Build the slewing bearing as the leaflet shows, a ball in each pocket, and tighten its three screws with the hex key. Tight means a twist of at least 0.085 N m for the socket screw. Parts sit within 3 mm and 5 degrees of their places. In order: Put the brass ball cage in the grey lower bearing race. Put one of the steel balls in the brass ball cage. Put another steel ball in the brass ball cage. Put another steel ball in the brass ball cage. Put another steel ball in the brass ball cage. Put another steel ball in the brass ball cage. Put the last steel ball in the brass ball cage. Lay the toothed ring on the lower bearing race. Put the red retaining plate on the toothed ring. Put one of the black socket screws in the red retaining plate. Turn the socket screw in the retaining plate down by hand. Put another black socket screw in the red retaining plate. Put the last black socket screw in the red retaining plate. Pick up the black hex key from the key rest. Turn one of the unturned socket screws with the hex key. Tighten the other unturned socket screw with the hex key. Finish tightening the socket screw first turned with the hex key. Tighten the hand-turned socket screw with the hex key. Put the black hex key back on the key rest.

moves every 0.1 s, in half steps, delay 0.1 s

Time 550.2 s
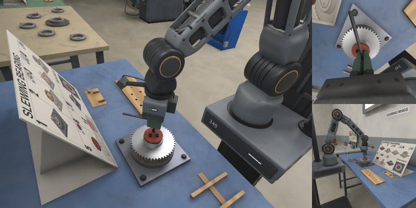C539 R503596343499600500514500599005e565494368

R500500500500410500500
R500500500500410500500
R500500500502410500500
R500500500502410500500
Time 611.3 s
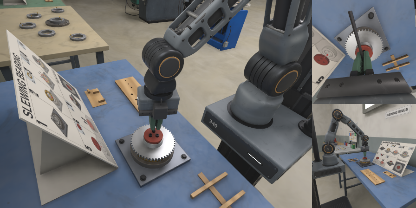C539 R503596343499600501597500525005e565494368

R500500500500406500500
R500500500500408500500
R500500500500406500500
R500500500500406500500
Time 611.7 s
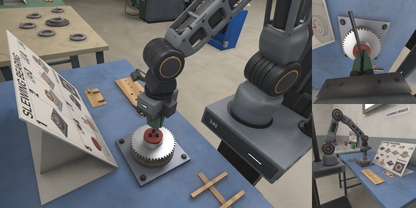C539 R503596343499600500560500580005e565494368

R500500500500406500500
R500500500502406500500
R500500500502406500500
R500500500500406500500
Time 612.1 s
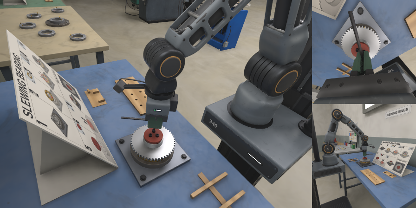C539 R503596343498600500496500600005e565494368

R500500500500406500500
R500500500500406500500
R500500498500406500500
R500500500500406500500
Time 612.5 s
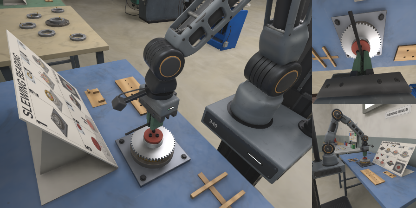C539 R503596343499600499433500575005e565494369

R500500500500406500500
R500500500502406500500
R500500500502404500500
R502500500500406500500
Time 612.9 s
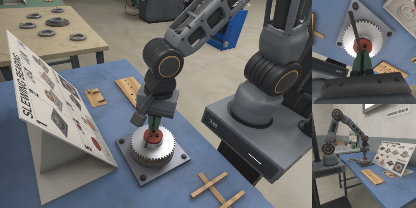C539 R503596343499600499401500516005e565494368

R500500500500406500500
R500498502500406500500
R500498500500406500500
R500500500500406500500
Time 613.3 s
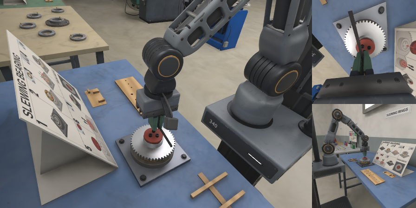C539 R503596343500600499414500450005e565494368

R500500500500406500500
R500500500500426500500
R500500500500462500500
hold
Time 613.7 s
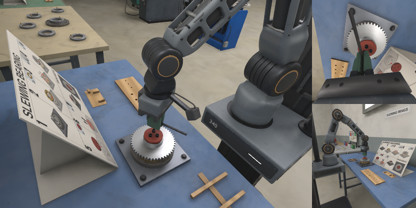C539 R503596343501600500455500411005e565494368

R500500500
hold
hold
hold
R500500502
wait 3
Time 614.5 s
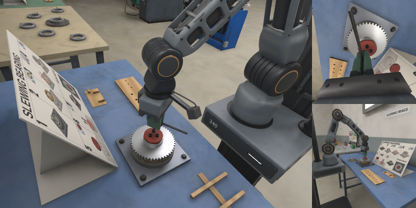C539 R503596343501600500456500410005e565494368

hold
hold
hold
hold
hold
hold
hold
R498500500
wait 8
R500502500
R500504500
R500506500
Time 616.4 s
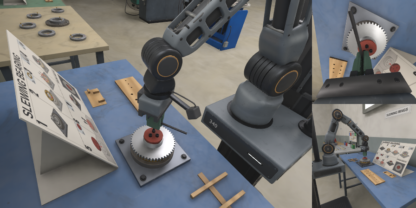C539 R503597343501600500456500410005e564494368

R500504500
R500504500
R500504500
R500506500
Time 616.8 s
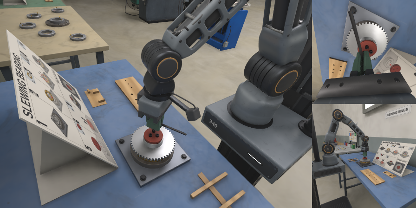C539 R503598343501600500456500410005e564494368

R500506500
hold
hold
hold
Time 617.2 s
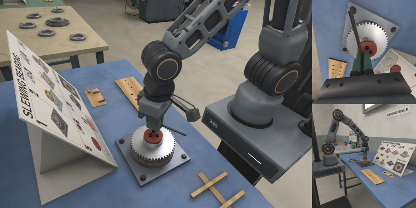C539 R503598343501600499456500410005e563494368

R500506500
hold
R500504500
hold
R500506500500512500500
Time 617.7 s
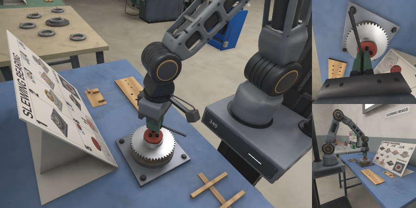C539 R503599343501600500456500410005e563495368

R500508500500534500500
R500508500500554500500
R500508500500560500500
R500506500500560498500
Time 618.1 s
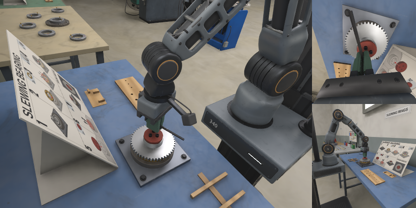C539 R503599343500600499438500421005e563494368

R500506500500560498500
R500508500500562500500
R500508500500562500500
R500506500500560500500
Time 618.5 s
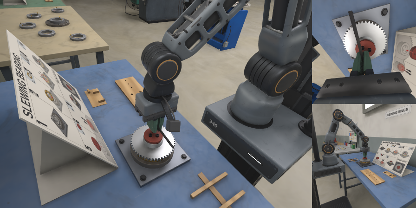C539 R503599343500600499411500455005e563494368

R500506500500560500500
R500508500500562500500
R500508500500560498500
R500508500500560498500
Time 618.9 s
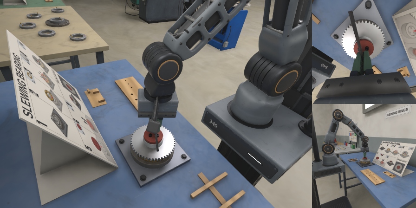C539 R503599343499600499400499497005e563494368

R500506500500562500500
R500506500500562500500
R500508500500562500500
R502508500500554500500
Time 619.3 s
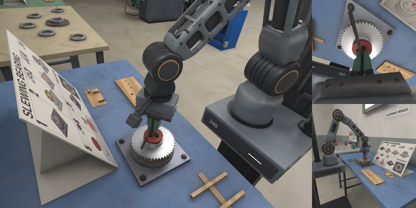C539 R503599343499600499408500538005e563494368

R500500500500482500500
hold
hold
hold
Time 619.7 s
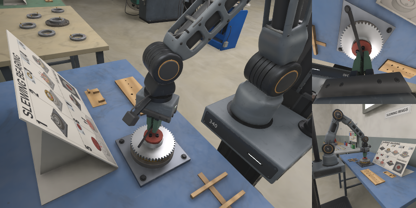C539 R503599343499600499409500541005e564494368

hold
R498500500500502500500
hold
R500500500500502500500
R500500500500502500500
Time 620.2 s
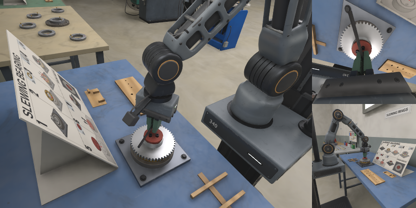C539 R503599343499600499409500541005e563494368

R500500500500504500500
hold
R500500500500502500500
hold
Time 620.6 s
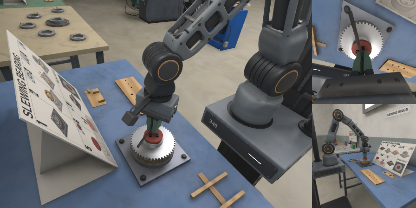C539 R503599343499600499410500544005e564494368

R500500500500502500500
hold
R500498500500502500500
R500498500500502500500
R500500500500504500500
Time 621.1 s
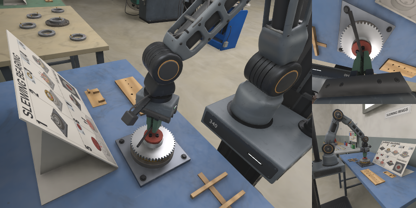C539 R503599343499600499410500545005e564494368

hold
hold
R500500500500502500500
hold
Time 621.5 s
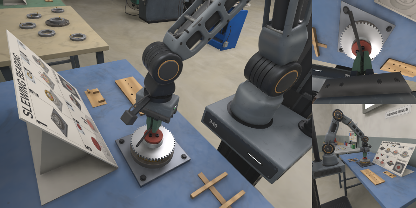C539 R503599343499600499411500546005e564494368

R500500500500502500500
R500500500500502500500
R500500500500502500500
R500500500500502500500
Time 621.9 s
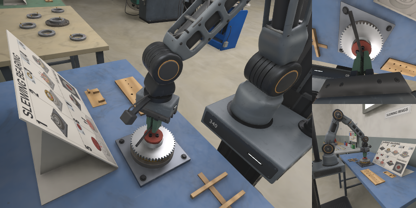C539 R503599343499600499412500548005e564494368

R500500500500502500500
R500500500500502500500
R500500500500502500500
R500500500500502500500
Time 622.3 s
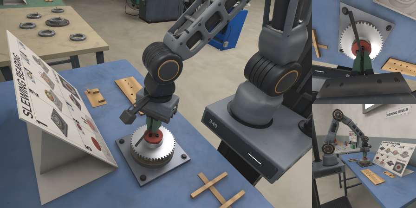C539 R503599343499600499413500549005e564494368

R500500500500502500500
R500500500500504500500
hold
hold
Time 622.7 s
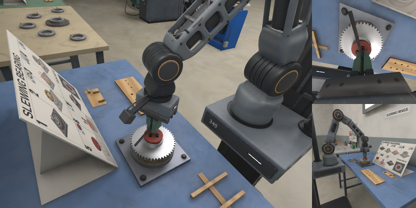C539 R503599343499600499414500551005e564494368

R500500500498502500500
hold
R500500500500502500500
hold
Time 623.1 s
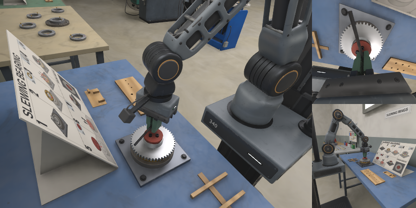C539 R503599343499600498415500552005e564494368

R500502500500502500500
R500502500500504500500
hold
R500500500500502500500
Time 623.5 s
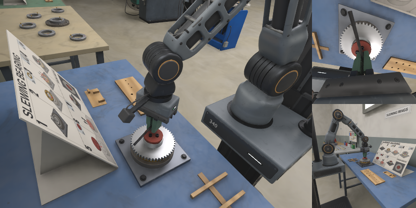C539 R503599343499600499416500554005e564494368

R500500500500502500500
hold
R500500500500502500500
R500500500500504500500
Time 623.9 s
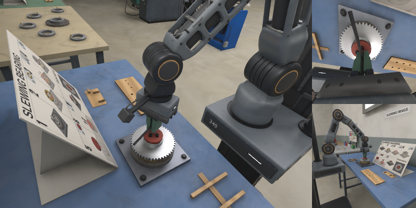C539 R503599343499600499416500554005e564494368

hold
R500500500500504500500
hold
R500500500500500500500
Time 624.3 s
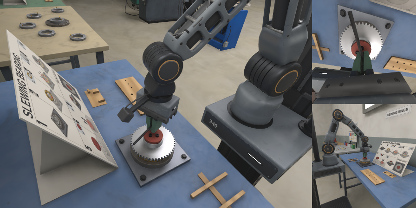C539 R503599343499600499417500556005e564494368

R500500500500500500500
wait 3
R500500500500500500500
R500500500500492500500
R500498500500484500500
R500496500500486500500
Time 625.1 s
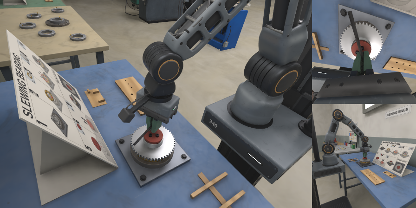C539 R503599343499600499415500552005e564494368

R500494500
R500490500
R500486502
R498480506502500500500
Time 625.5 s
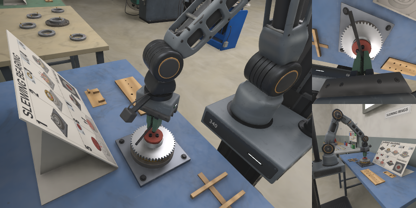C539 R503597343499600499413500549005e564494368

R491476513506502500500
R480478529512506503500
R471486544518508507500
R459492563520510507500
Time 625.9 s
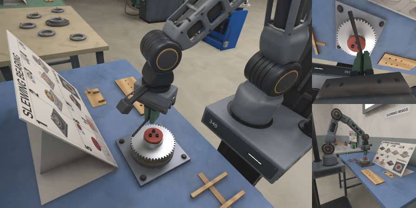C539 R500593347497600504414496551005e566493369

R452496575522512508500
R450498579524512508500
R452504577524512508500
R452514577523510510500
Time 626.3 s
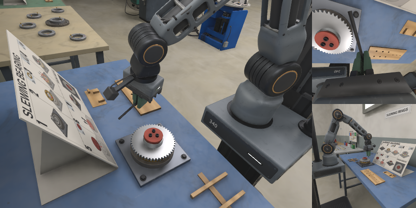C539 R490592363493598520419483556005e562495371

R454526575523510510500
R457536571524512508500
R459544567524512508500
R463552562522510508500
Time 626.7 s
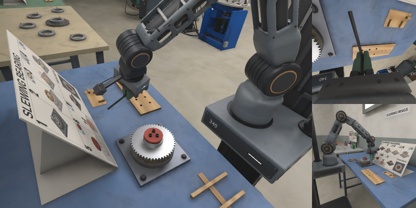C539 R481598378490593536425469559005e553498372

R468554552520508507500
R477554536514506505500
R482554525510504505500
R487546517506504502500
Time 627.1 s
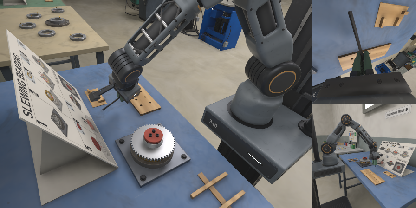C539 R475609388489587548430459558005e542505372

R491536511504502502500
R495524508
R500516504502500502500
R500508500
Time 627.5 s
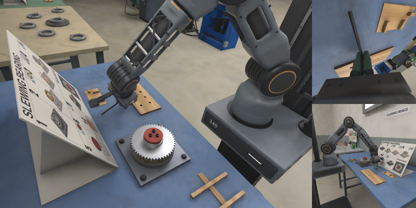C539 R474616390488586550431457558005e537510372

hold
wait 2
R500502500
R502504500
R502506500
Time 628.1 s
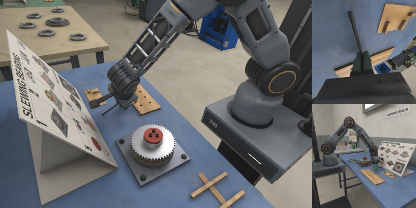C539 R474616390488585550431456558005e536511372

R502506500
R500506500
R500506500
R500504500
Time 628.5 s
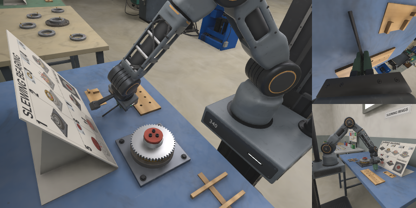C539 R474618390488586550431456558005e535511372

R500504500
hold
R500502500
R500502500
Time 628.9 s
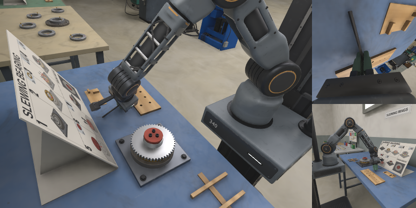C539 R474619390488585550431456558005e535512372

hold
R498502500
hold
R500502500
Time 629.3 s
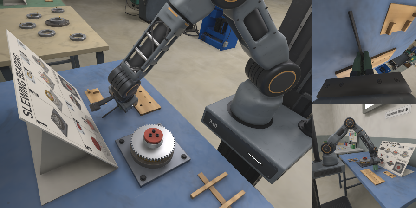C539 R474619390488585550431456558005e535512372

hold
R500502500
R500500500
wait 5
R500500500500500500514
R500500500500500500505
hold
hold
hold
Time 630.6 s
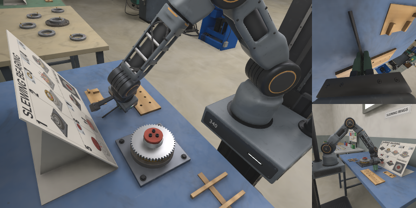C539 R474619390488586550431456558008e535512372

hold
R500500500500500500504
R500498500
R500496498500500500508
R502496498
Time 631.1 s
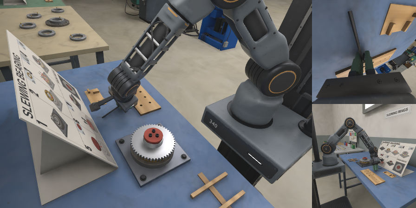C539 R474619390488586550431456558009e535512372

R504498496500500500509
R506498496
R506498494500500500504
R504496494
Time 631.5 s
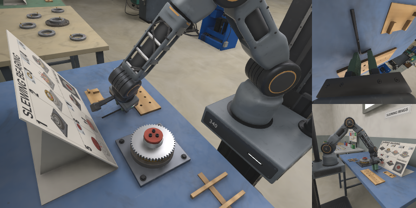C539 R475619389488586550431456558024e535512371

R504496494500500500504
R506498494
R508498495
R508500495
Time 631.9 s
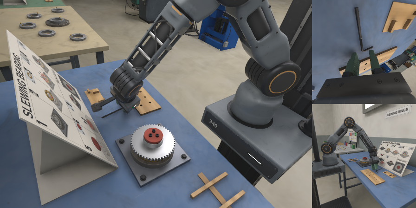C539 R476618388488586550432456558029e536511371

R508502495
R509502493
R509500493
R509498493
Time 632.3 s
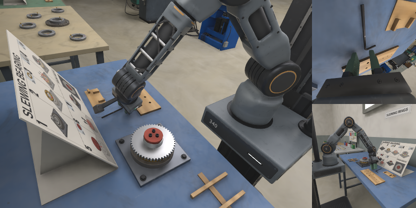C539 R478618387488585550431456558029e537510370

R506496496
R504496498
hold
hold
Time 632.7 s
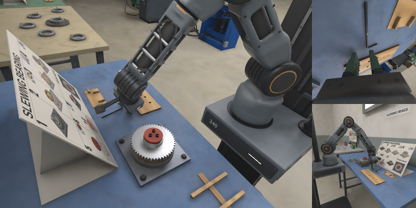C539 R479618386488586550431456558029e538509370

hold
R498496498496502498500
R498490494488506497500
R497486492480510499500
R493486489474512498500
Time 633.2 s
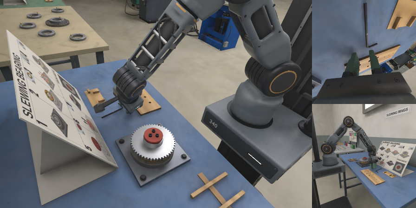C539 R479617385490587548432459561029e538509370

R487492487468514496500
R483498487466514496500
R477504486466514496500
R473504486468514498500
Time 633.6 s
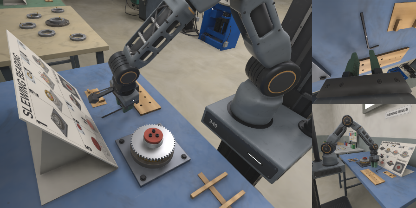C539 R476615383496596529438475574029e539508374

R473504488470512498500
R476504492476510498500
R478504494480508499500
R484504495486506499500
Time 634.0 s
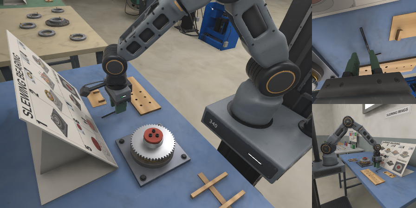C539 R471616381499600508445492583029e536511378

R490502497490504499500
R494502500
R496502500
R498500498498500500500
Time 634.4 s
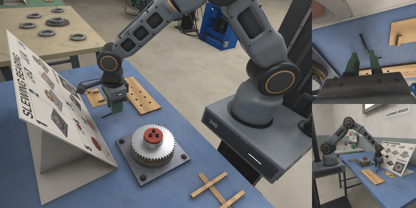C539 R468616380500600501447499585029e534512379

hold
hold
hold
R498502500500498500500
R496504502500494500503
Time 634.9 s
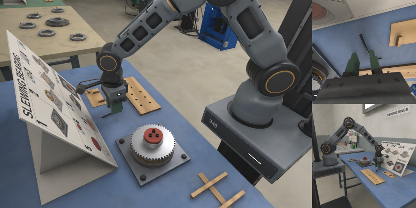C539 R468616380500600500447500585029e534513379

R494506504500488500500
R492508505500484500496
R492512503500480500500
R492514503500480500489
